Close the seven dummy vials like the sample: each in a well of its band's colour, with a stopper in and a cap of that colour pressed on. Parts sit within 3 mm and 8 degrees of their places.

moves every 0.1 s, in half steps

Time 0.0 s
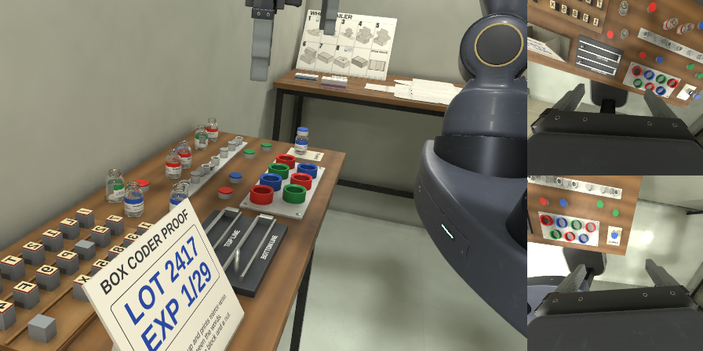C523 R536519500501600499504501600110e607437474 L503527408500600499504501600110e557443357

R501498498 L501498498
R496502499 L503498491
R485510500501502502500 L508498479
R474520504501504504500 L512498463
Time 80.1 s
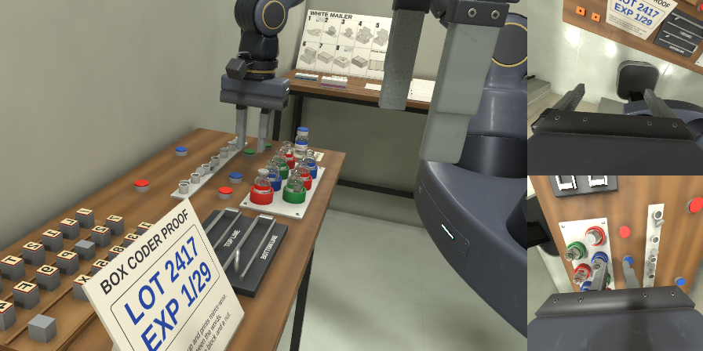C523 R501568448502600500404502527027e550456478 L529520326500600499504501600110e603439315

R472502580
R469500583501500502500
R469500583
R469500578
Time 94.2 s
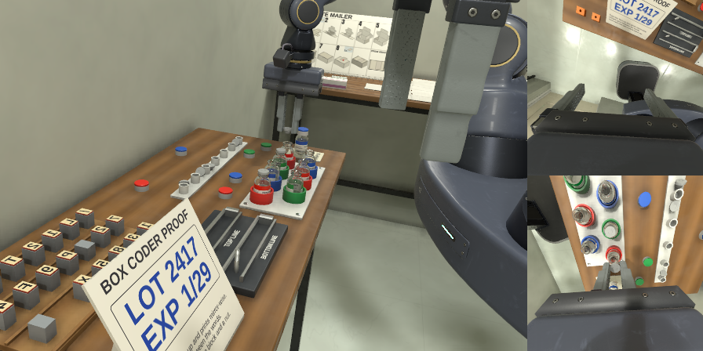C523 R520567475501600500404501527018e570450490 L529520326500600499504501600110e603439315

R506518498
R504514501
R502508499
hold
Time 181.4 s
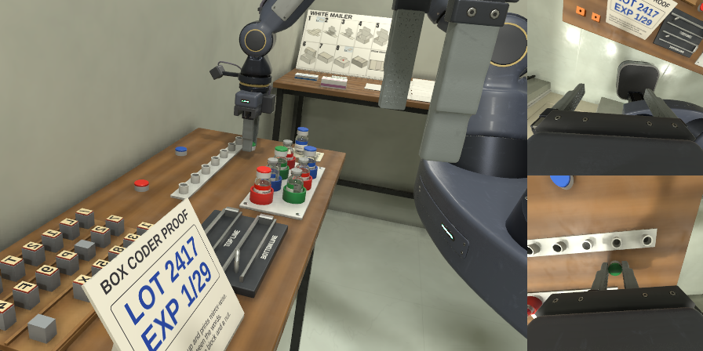C523 R501581489500600499527501596024e548461483 L529520326500600499504501600110e603439315

R501440498
R505434494
R514444471
R525458444
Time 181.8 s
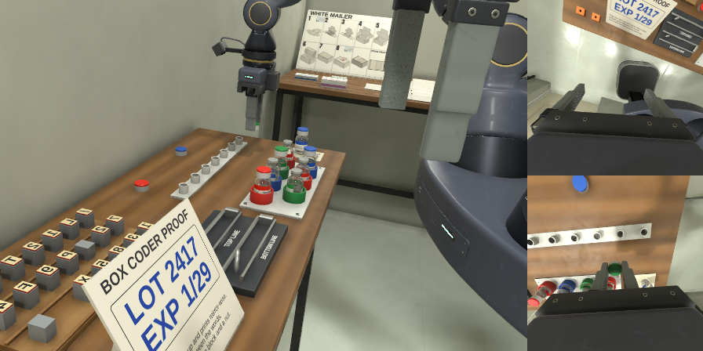C523 R502569485500600499527501596024e555454481 L529520326500600499504501600110e603439315

R532476428
R535492423
R536498418
R534498419
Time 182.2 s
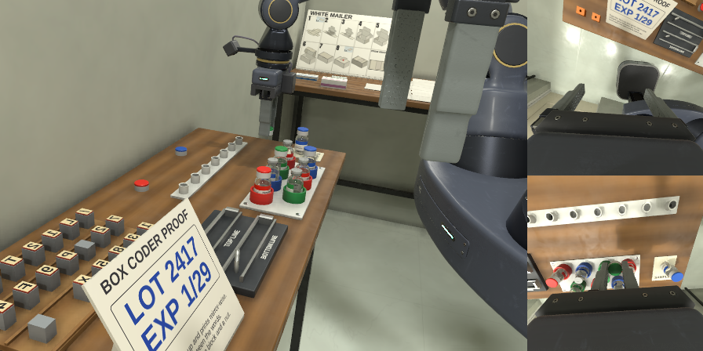C523 R509567468500600499527501596024e559448474 L529520326500600499504501600110e603439315

R533498421
R535500421
R532500426
R527500431
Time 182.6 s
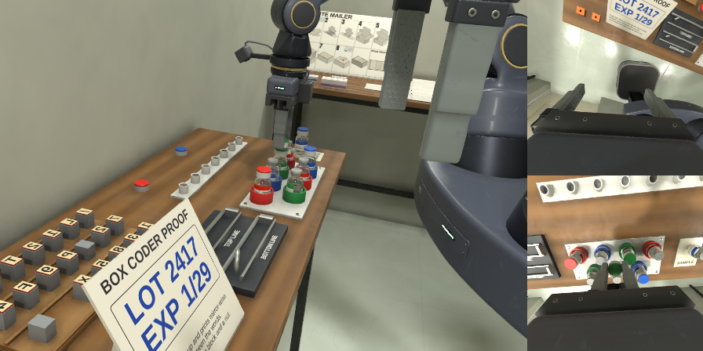C523 R516567451500600499527501596024e560445466 L529520326500600499504501600110e603439315

R525500438
R523500445
R520498450
R518500457
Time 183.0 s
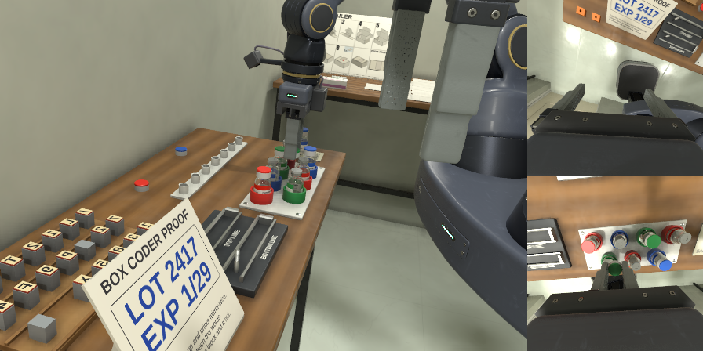C523 R520567439500600499527501596024e560444460 L529520326500600499504501600110e603439315

R515506468
R513514479
R505516490
R501514498
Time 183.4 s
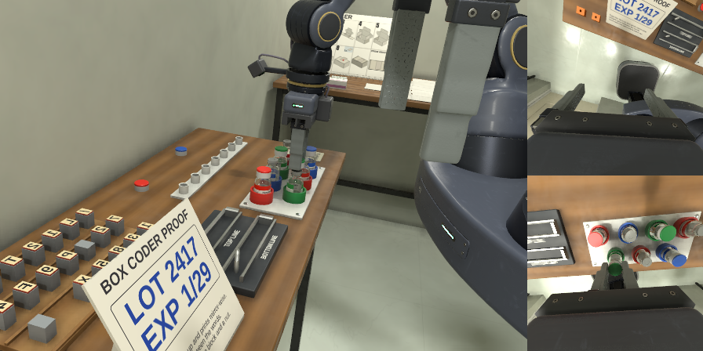C523 R522570435501600499527501596024e558444456 L529520326500600499504501600110e603439315

R500508500
hold
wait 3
R505500503
R505502503
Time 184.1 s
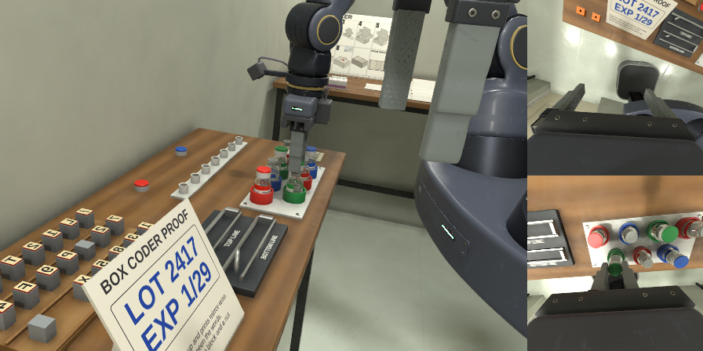C523 R522571435500600499527501596024e557445456 L529520326500600499504501600110e603439315

R505504503
R503504503
R503504503
R502504501
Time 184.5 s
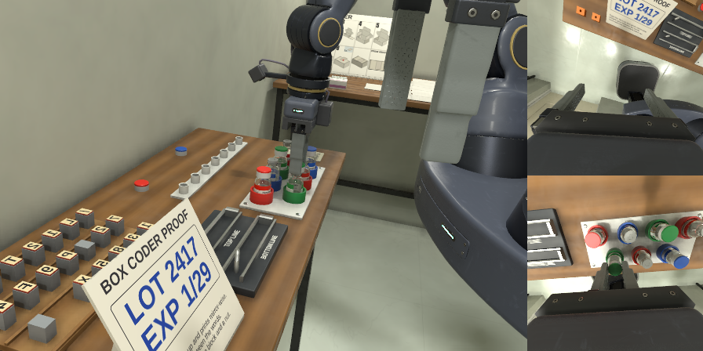C523 R522572436500600499527501596024e556445456 L529520326500600499504501600110e603439315

hold
R502504501
R502506501
R502508501
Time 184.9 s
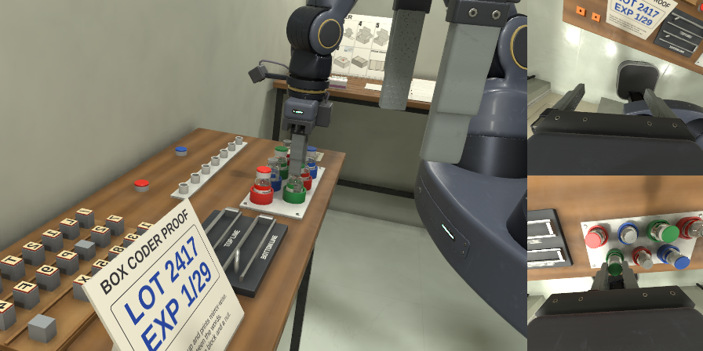C523 R522572436500600499527501596024e556446455 L529520326500600499504501600110e603439315

hold
hold
hold
R502500499
R502502499
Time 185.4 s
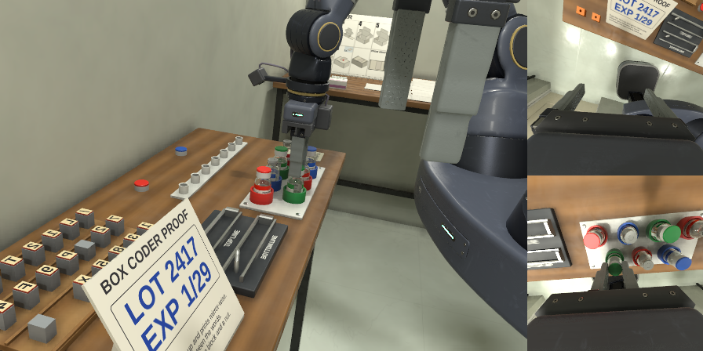C523 R522573436500600499527501596024e555446455 L529520326500600499504501600110e603439315

R502504499
R502504499
R502504499
R502504499
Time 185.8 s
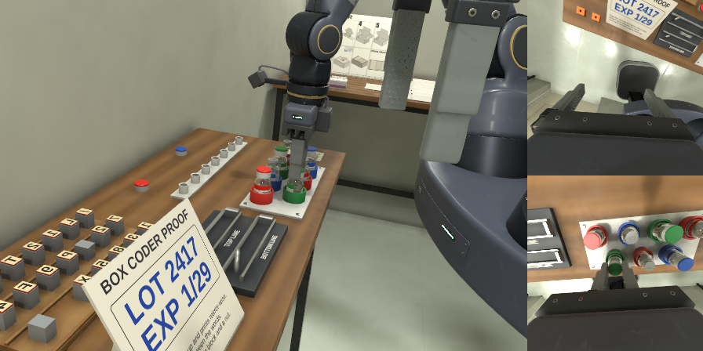C523 R522574435500600499527501596024e554446454 L529520326500600499504501600110e603439315

R502506499
R502510501
R502512501
R502514499
hold
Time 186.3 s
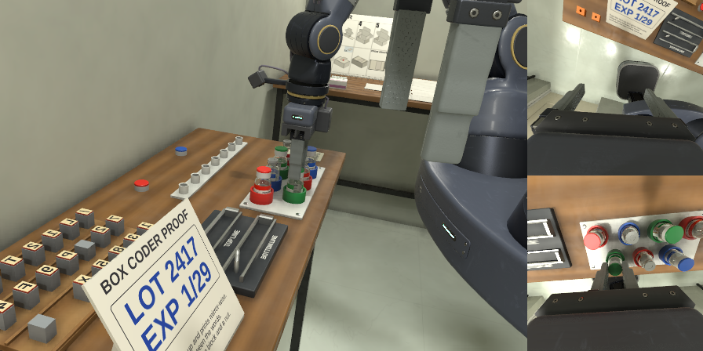C523 R522574435500600499527501596024e554447454 L529520326500600499504501600110e603439315

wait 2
R502508501
R502504501
R502500501
R502498501
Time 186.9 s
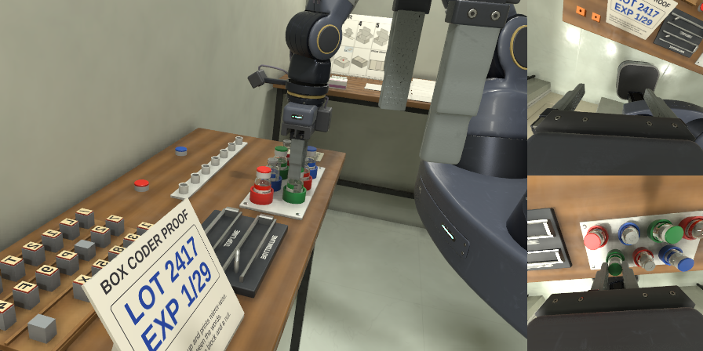C523 R522574435500600499527501596024e555446455 L529520326500600499504501600110e603439315

R504496501
R504494501
R502494501
hold
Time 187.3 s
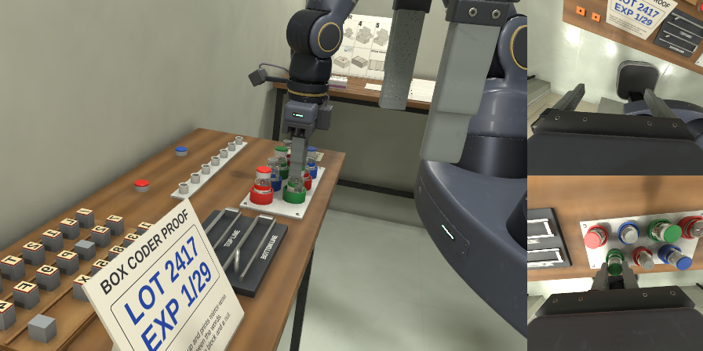C523 R522573435500600499527501596024e555446455 L529520326500600499504501600110e603439315

hold
R502500499
R502502499
R502502501
R502502501
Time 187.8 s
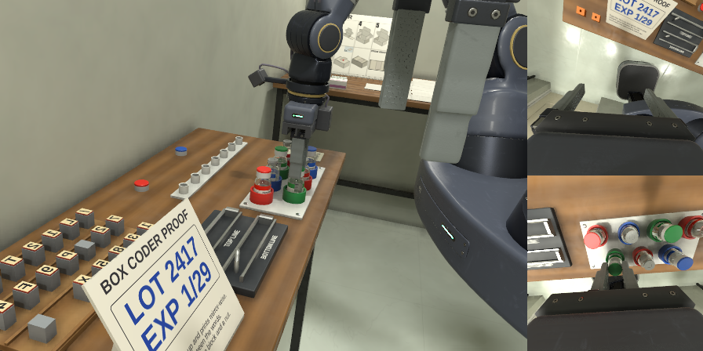C523 R522573435500600499527501596024e555446455 L529520326500600499504501600110e603439315

hold
R502500501500500500515
R502500501500500500511
hold
hold
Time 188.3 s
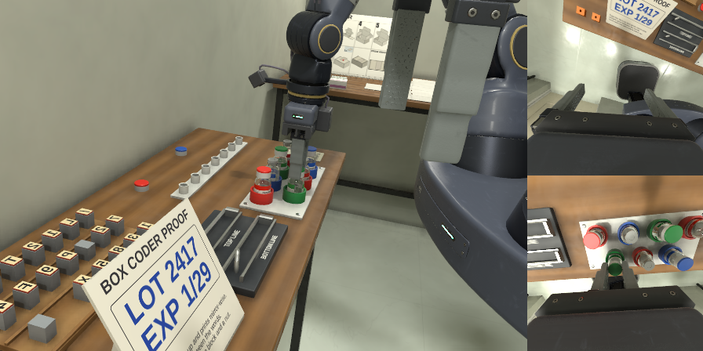C523 R522574436500600499527501596026e555446455 L529520326500600499504501600110e603439315

hold
hold
hold
hold
R502486499
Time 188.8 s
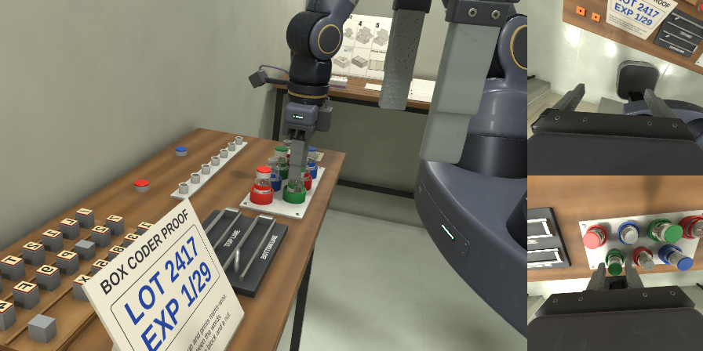C523 R523574436500600499527501596035e555446455 L529520326500600499504501600110e603439315

R500472500
R492464494
R478464484
R458474471
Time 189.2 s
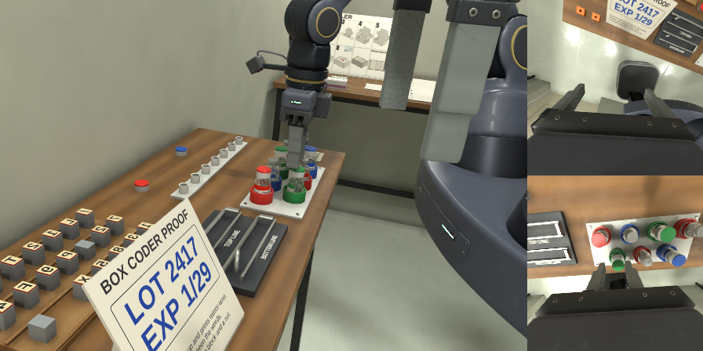C523 R520567434500600499527501596035e559444456 L529520326500600499504501600110e603439315

R442490461e468518485
R434498453
R431498450
R428498449
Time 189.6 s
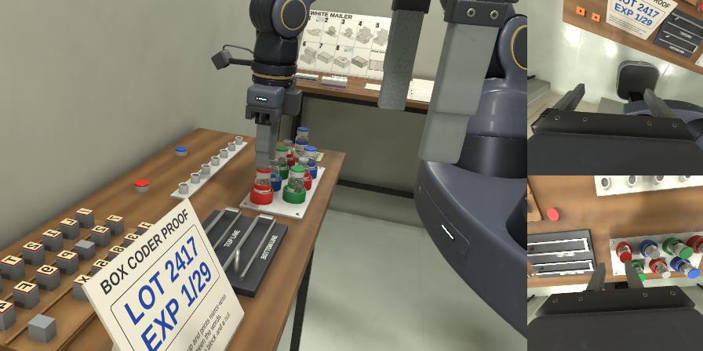C523 R506566424501600499527501596035e551449451 L529520326500600499504501600110e603439315

R427498447
R428500449
R428500449
R428498449
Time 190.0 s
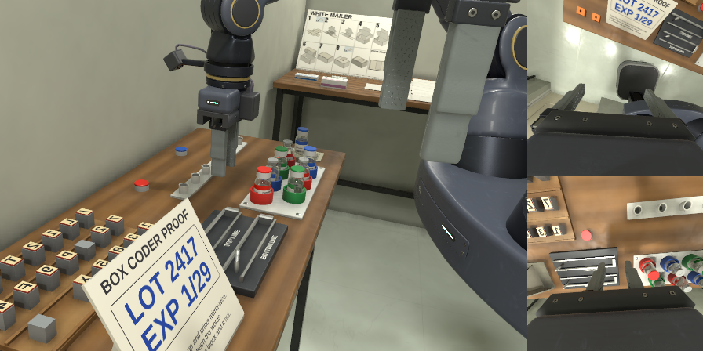C523 R490566413501600499527500596035e541457443 L529520326500600499504501600110e603439315

R431500452
R439512458
R452528466
R473544481
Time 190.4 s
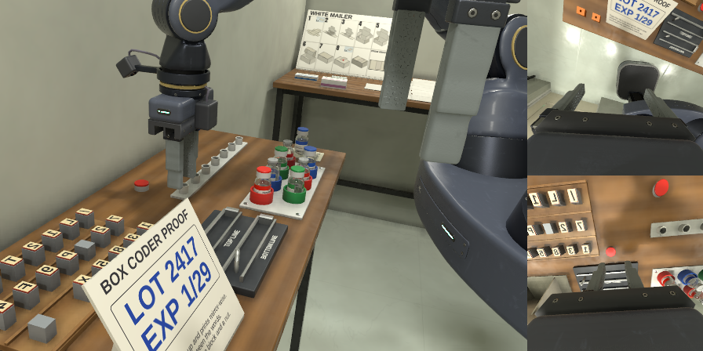C523 R476569404501600499527500596035e533467436 L529520326500600499504501600110e603439315

R494556493
R502554501
R503546503
R503538503
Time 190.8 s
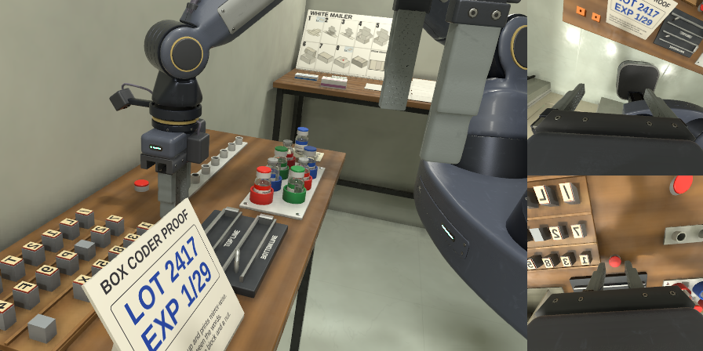C523 R475580403501600499527501596035e529474433 L529520326500600499504501600110e603439315

R502532501
R502522501
R502514499
hold
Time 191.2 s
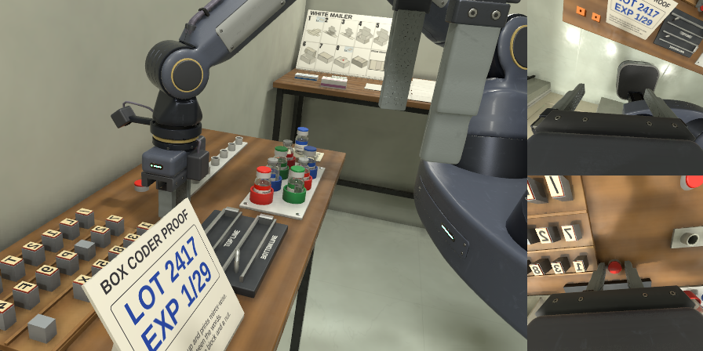C523 R475586402500600499527501596035e528477432 L529520326500600499504501600110e603439315

R501500502
R501498502
hold
R502498501500500500492
hold
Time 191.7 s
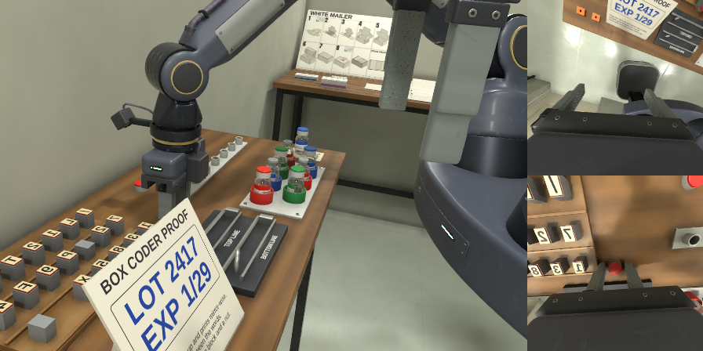C523 R475586402500600499527501596035e528477432 L529520326500600499504501600110e603439315

hold
hold
R502498501500500500492
hold
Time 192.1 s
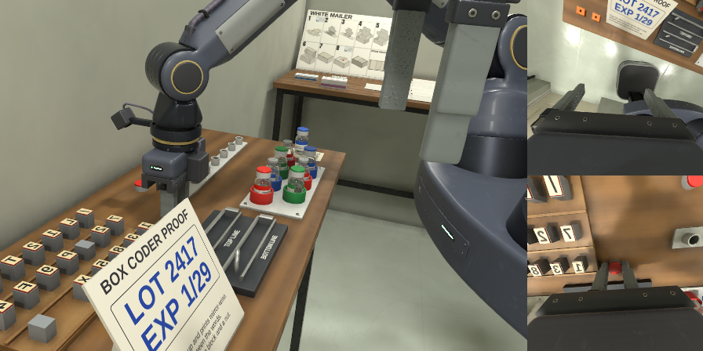C523 R475586402501600499527501596024e528477432 L529520326500600499504501600110e603439315

hold
hold
R502488501500500500492
R502476501
R502462499
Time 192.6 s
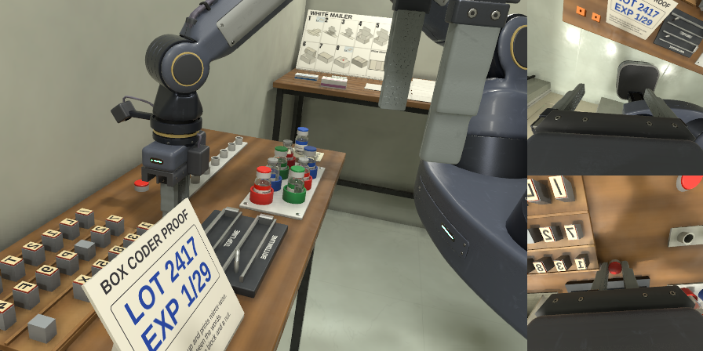C523 R476583403501600499527500596024e529475433 L529520326500600499504501600110e603439315

R502452499
R502436501
R508430506
R526444524
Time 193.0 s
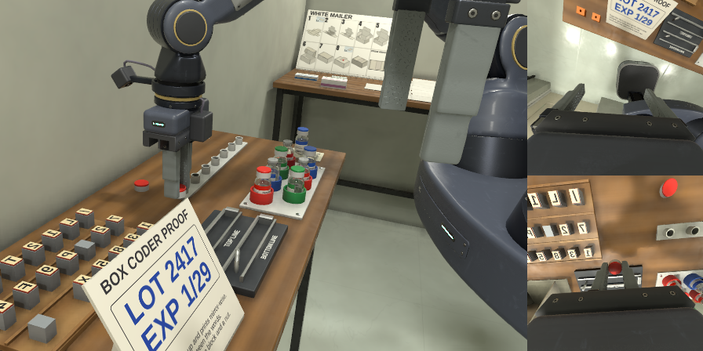C523 R477570403500600499527501596024e533468435 L529520326500600499504501600110e603439315

R546462542
R561482557
R567494563
R568498565
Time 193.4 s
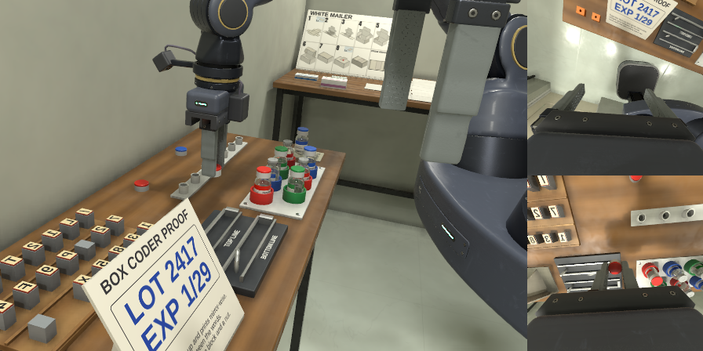C523 R490566415500600499527501596024e541457443 L529520326501600499504501600110e603439315

R568498565
R565498564
R567498563
R566500559
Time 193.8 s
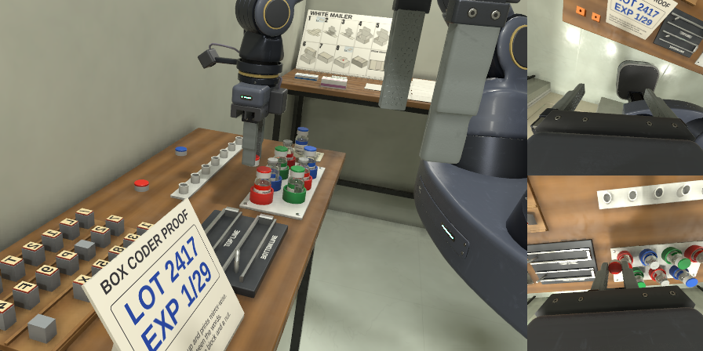C523 R504566429500600499527501596024e550450452 L529520326500600499504501600110e603439315

R566500559
R563500556
R560498553
R552498549
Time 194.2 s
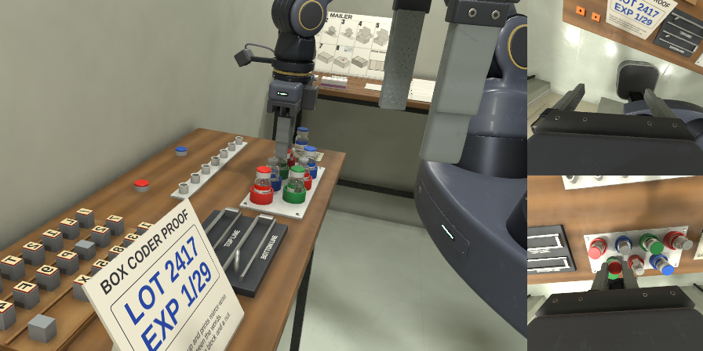C523 R517566441500600499527501596024e558445459 L529520326500600499504501600110e603439315

R544500543
R541500540
R535502533
R528506525
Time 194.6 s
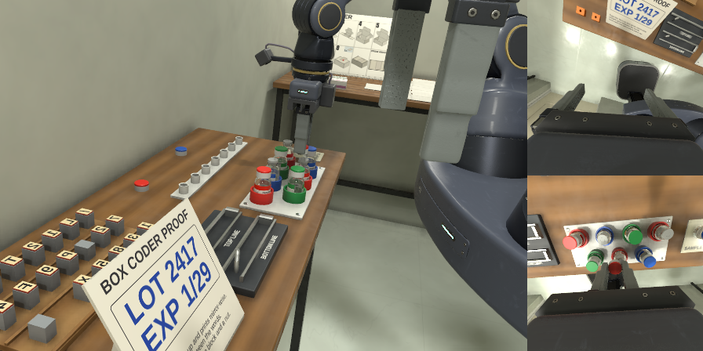C523 R525567448501600499527501596024e564442464 L529520326500600499504501600110e603439315

R520510517
R509514508
R503514503
R502508501
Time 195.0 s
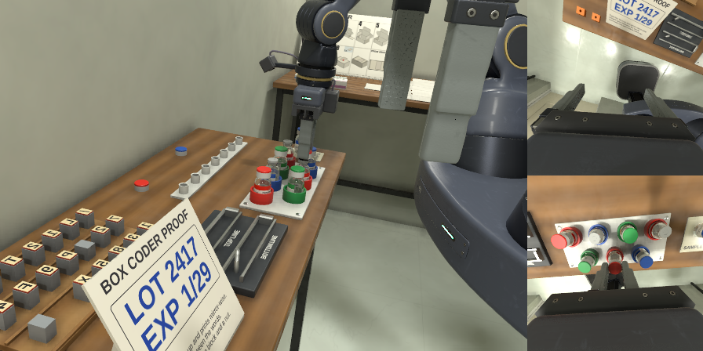C523 R527570450501600499527500596024e563443464 L529520326500600499504501600110e603439315

hold
R502500499
hold
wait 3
R501500502
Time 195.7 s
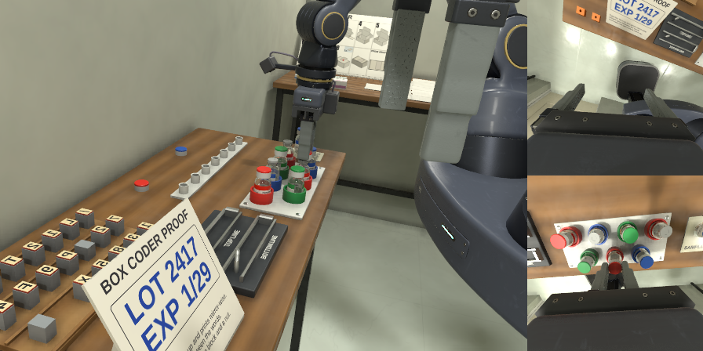C523 R527570450501600499527500596024e563443464 L529520326500600499504501600110e603439315

R501502502
R501504502
R500504500
R502504499
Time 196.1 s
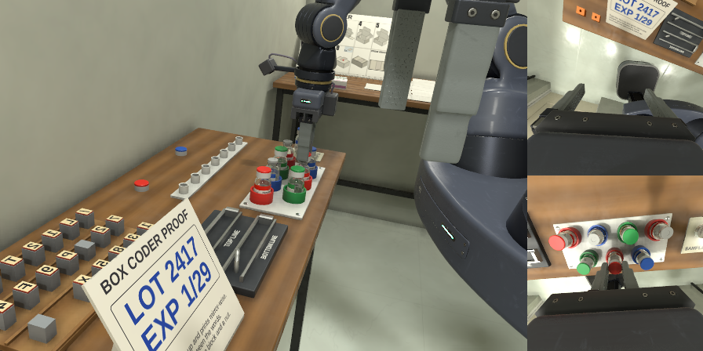C523 R527571450501600499527500596024e562444464 L529520326500600499504501600110e603439315

R502504499
R502504501
hold
hold
hold
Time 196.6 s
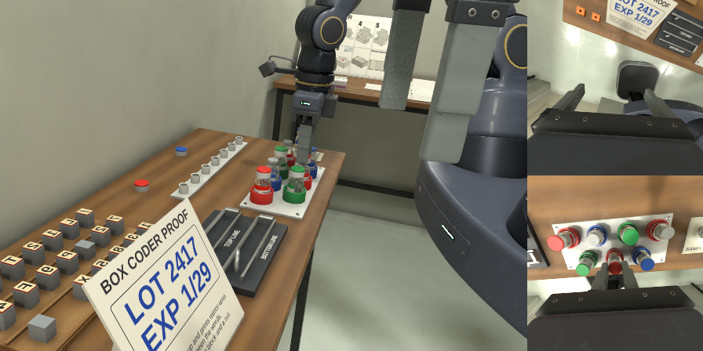C523 R527572450501600499527500596024e561444464 L529520326500600499504501600110e603439315

R502502499
R502504499
R502504499
R501504502
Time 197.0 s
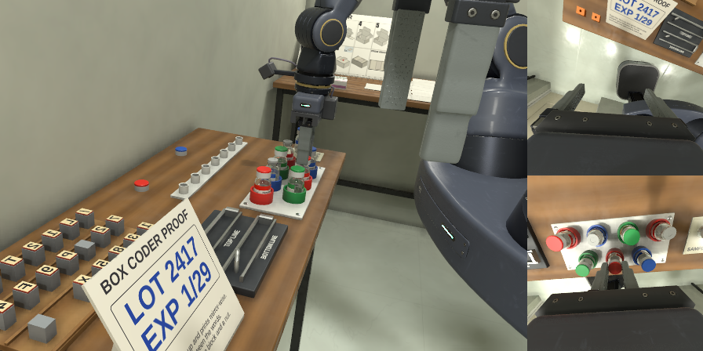C523 R527573450501600499527500596024e560445464 L529520326500600499504501600110e603439315

R501504502
R501504502
R500504500
R501506502
R502510501
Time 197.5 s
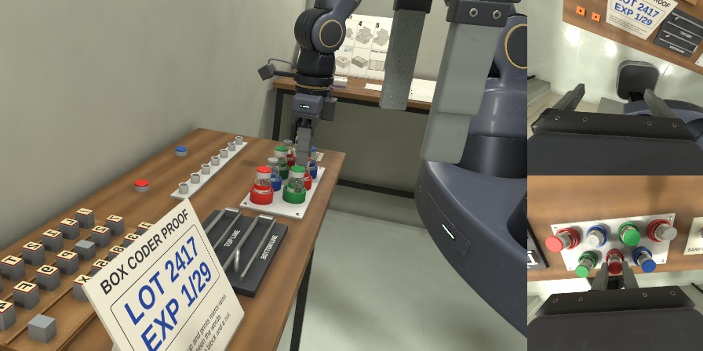C523 R526573450501600499527501596024e559445464 L529520326500600499504501600110e603439315

R502512501
R502514501
R502516501
hold
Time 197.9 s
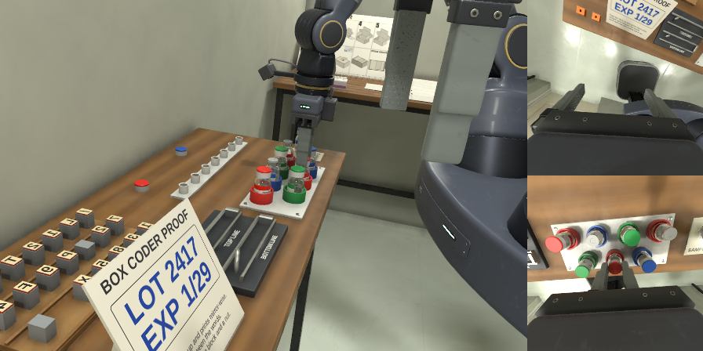C523 R526573450500600499527501596024e559445463 L529520326500600499504501600110e603439315

hold
R502514501
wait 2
R502510501
R502506501
R502502501
R502498501e503500510
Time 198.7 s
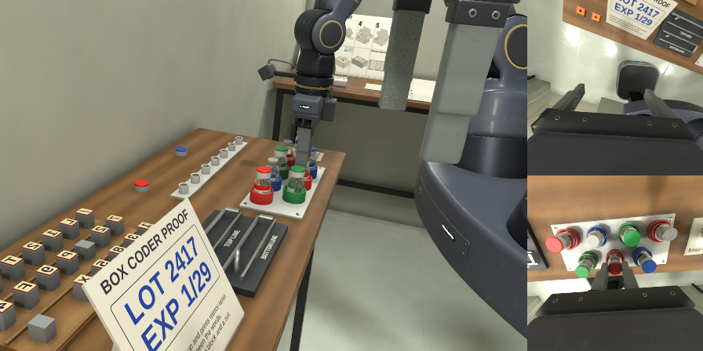C523 R526573450500600499527501596024e559445463 L529520326500600499504501600110e603439315

R502496501
R502494501
R502494501
hold
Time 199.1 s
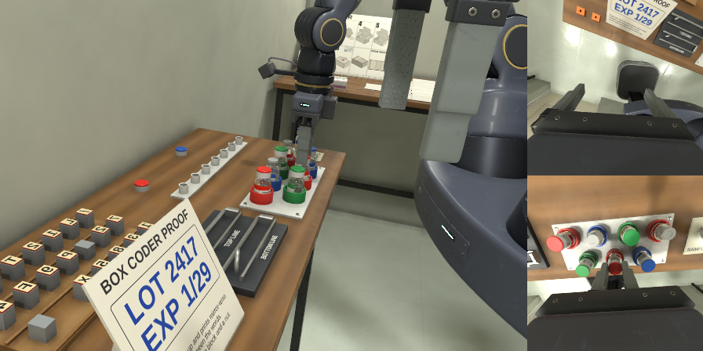C523 R526572450501600499527501596024e560445465 L529520326500600499504501600110e603439315

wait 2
R502502501
hold
R500504500
hold
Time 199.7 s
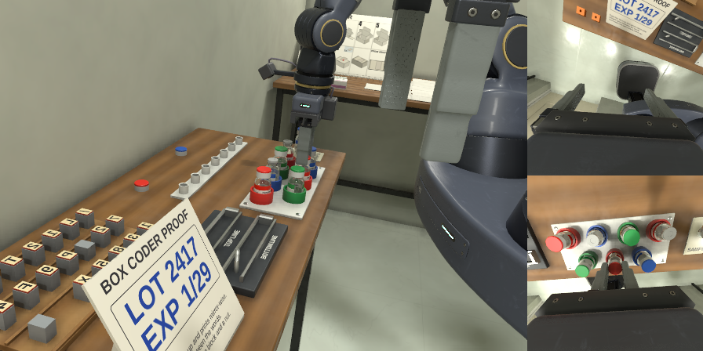C523 R526573450501600499527501596024e560445465 L529520326500600499504501600110e603439315

hold
R502500501498500501514
R502500501500500500511
hold
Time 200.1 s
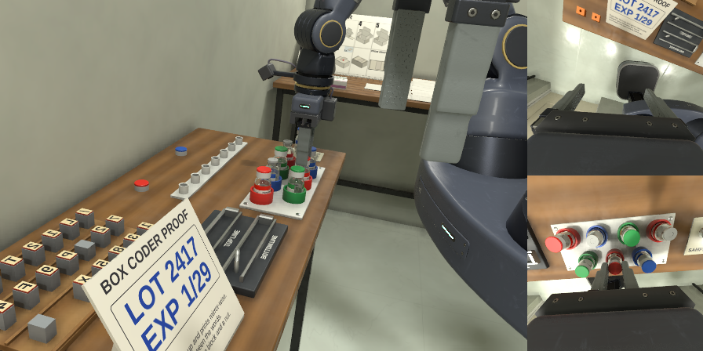C523 R527573450501600499527501596029e560445465 L529520326500600499504501600110e603439315

hold
hold
hold
R500488500
R500474500
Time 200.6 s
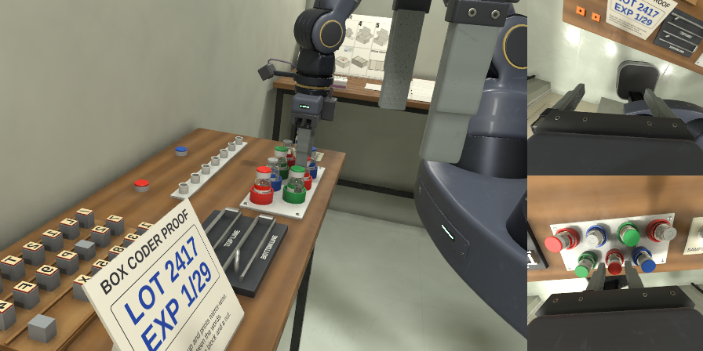C523 R526572450501600499527500596035e560445465 L529520326500600499504501600110e603439315

R491464498
R478464496499500502500
R453478491
R433492487501500504500
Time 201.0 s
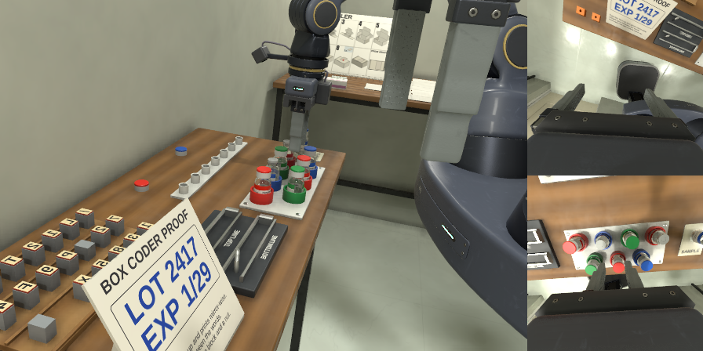C523 R521566449500600499527501596035e563443466 L529520326500600499504501600110e603439315

R421500486
R416500486501500504500
R418500485502500506500
R416498484502500506500
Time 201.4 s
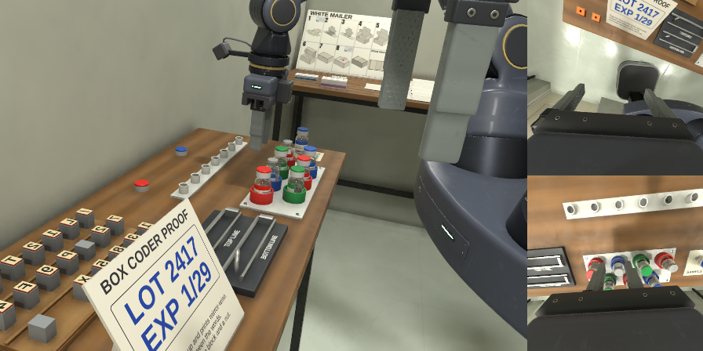C523 R503566446497600500527501596035e554448462 L529520326500600499504501600110e603439315

R416498484502500506500
R421498486
R418498485500500506500
R416500486
